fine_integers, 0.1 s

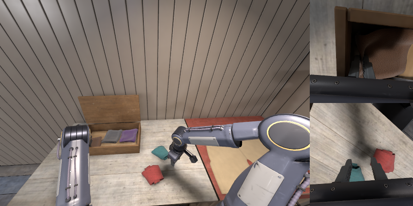R 361 -150 182, 0 0 -100, -65 76 0, 42. L 574 471 42, 7 0 -100, 100 -1 7, 8. Base. Camera 62 -6 796, 83 -6 -56, -8 -100 0
36103,-14987,18209,-10791,29491,-23,4230,57369,47076,4197,21927,21785,861,766,0,0,0

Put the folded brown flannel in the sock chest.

36115,-14993,18219,-10787,29487,-12,4230,57858,47080,4405,21938,21801,826,2466,-2,-11,-3
